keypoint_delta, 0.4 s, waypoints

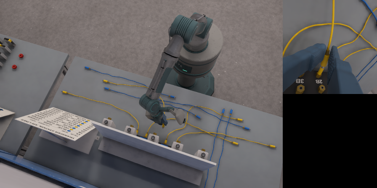R 66 1351 368, 33 93 -14, 93 -35 -12, 10. Base. Camera 1437, -4 93 37, 100 5 0

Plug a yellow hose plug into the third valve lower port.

R473531468496498486486501480 B500500500
